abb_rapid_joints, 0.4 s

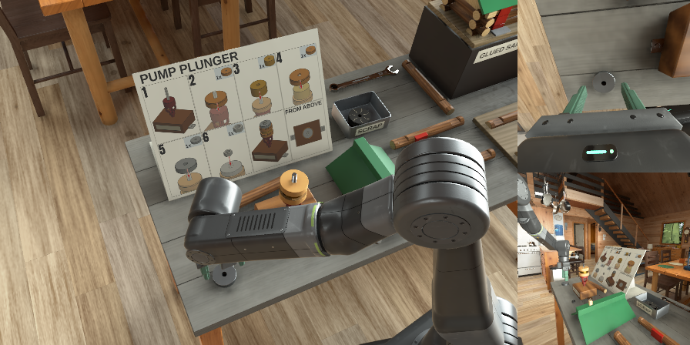R joints -45 32 85 0 62 55, 446 299 50, 0 0 -100, -16 -99 0, 64. Torso joints 355. Base. Camera 42 487 952, 50 -33 -80, -55 -83 1
MoveAbsJ [-45.3,32.3,85.4,0.0,62.3,54.6], vmax, fine, tool0;
g_MoveTo 64.2;
Set_torso [355.0];
Set_base [0.0,0.0,0.0];

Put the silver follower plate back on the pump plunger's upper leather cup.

MoveAbsJ [-45.4,34.5,87.1,0.0,58.3,54.6], vmax, fine, tool0;
Set_base [-0.1,0.0,0.0];
